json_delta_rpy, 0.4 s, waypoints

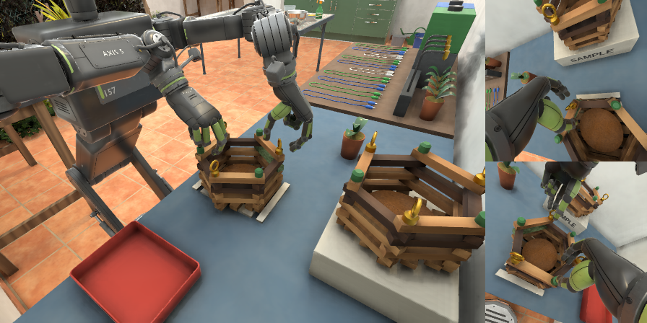R 409 -23 148, -1 0 -100, 100 1 -1, 34, tips 15 23 124, 24 71 126, 6 72 125, -10 40 66, -21 39 60. L 547 76 152, -31 -16 -94, -83 -44 35, 50, tips 15 -14 125, 24 -79 126, 7 -79 126, -10 -40 66, -21 -39 59. Base. Camera 758 -377 482, -46 64 -62, 83 56 -3

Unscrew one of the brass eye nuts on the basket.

{"right": {"position": {"x": -0.9, "y": -0.3, "z": -6.8}, "rotation": {"roll": -0.3, "pitch": -0.2, "yaw": 0.0}, "grip": 0.38, "thumb": {"thumb_x": 1.4, "thumb_y": -2.1, "thumb_z": 0.6}, "index": {"index_x": 0.0, "index_y": -0.1, "index_z": 0.0}, "middle": {"middle_x": 0.0, "middle_y": 0.1, "middle_z": 0.0}, "ring": {"ring_x": -0.1, "ring_y": 0.4, "ring_z": -0.2}, "little": {"little_x": 0.2, "little_y": -0.4, "little_z": -0.2}}, "left": {"position": {"x": -0.1, "y": -2.3, "z": -0.3}, "rotation": {"roll": -0.5, "pitch": -0.6, "yaw": -54.3}, "thumb": {"thumb_x": 0.0, "thumb_y": -0.1, "thumb_z": 0.0}, "index": {"index_x": 0.2, "index_y": 0.5, "index_z": -0.1}, "middle": {"middle_x": 0.0, "middle_y": 0.1, "middle_z": 0.1}, "ring": {"ring_x": 0.0, "ring_y": 0.0, "ring_z": 0.1}, "little": {"little_x": 0.6, "little_y": -0.1, "little_z": 0.4}}, "base": {"forward": 0.0, "left": -0.1, "turn_left": 0.0}}
